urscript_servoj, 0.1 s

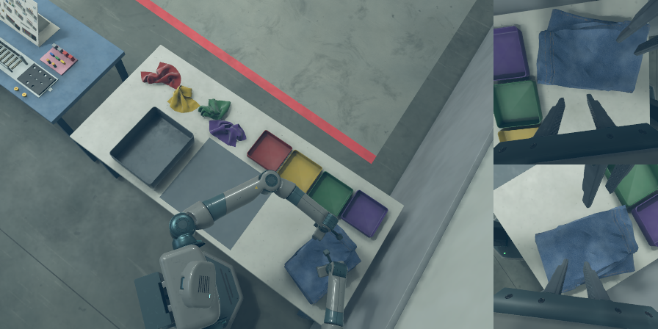R joints 78 27 -91 85 82 -76 -27, 673 -101 1011, 3 12 -99, 100 -8 2, 38. L joints 84 16 -100 70 88 -75 1, 717 72 1009, 2 -3 -100, -81 -59 0, 55. Torso joints 885. Base. Camera 161 -93 2976, 16 31 -94, 94 -33 5
servoj([1.3657, 0.4641, -1.5893, 1.4807, 1.4316, -1.3207, -0.4664]) # right
rq_move(179) # right
servoj([1.4593, 0.2802, -1.7437, 1.2194, 1.5306, -1.3043, 0.0184]) # left
rq_move(146) # left
set_torso([0.885])
set_base([0.000, 0.000, 0.0000])

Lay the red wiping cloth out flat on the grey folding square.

servoj([1.3783, 0.3784, -1.5647, 1.4389, 1.3982, -1.3222, -0.2034]) # right
rq_move(183) # right
servoj([1.4854, 0.3713, -1.7365, 1.2388, 1.5439, -1.2925, 0.0486]) # left
rq_move(156) # left
set_torso([0.888])
set_base([0.000, 0.000, -0.0004])
